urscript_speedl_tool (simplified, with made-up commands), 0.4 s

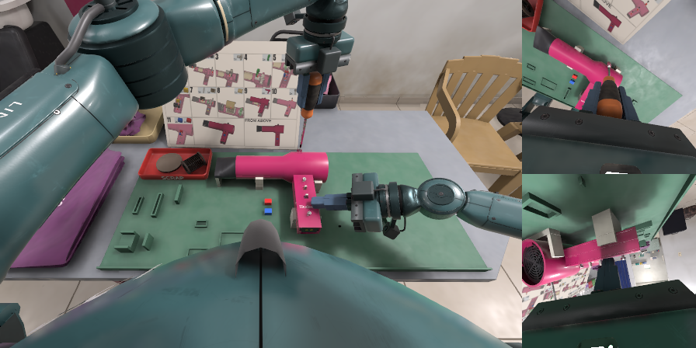R 124 416 250, -86 46 24, -27 0 -96, 0. L 105 271 422, 1 100 0, 94 -1 34, 29. Base. Head 0 52. Camera 509, 0 78 62, 100 0 0

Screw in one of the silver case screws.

right: speedl(in_tool([0.000, 0.000, 0.000, 0.00, 0.00, 0.00]), a=5)
right: rq_move(255)
left: speedl(in_tool([0.002, 0.003, 0.001, 0.00, 0.01, -2.20]), a=5)
left: rq_move(255)
set_base([0.000, 0.000, 0.000])
set_head([0.00, 0.00])
